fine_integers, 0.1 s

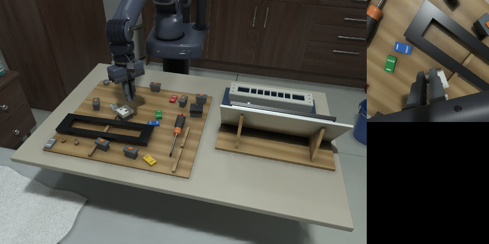R 692 -20 124, 13 8 -99, 74 -67 4, 8. Base. Camera 1493 271 715, -76 -10 -64, -14 99 0
69174,-2004,12386,-28456,-12630,-2329,778,0,0,0

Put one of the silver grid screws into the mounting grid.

65849,3347,12311,-26420,-15457,-1629,0,-5,-7,3
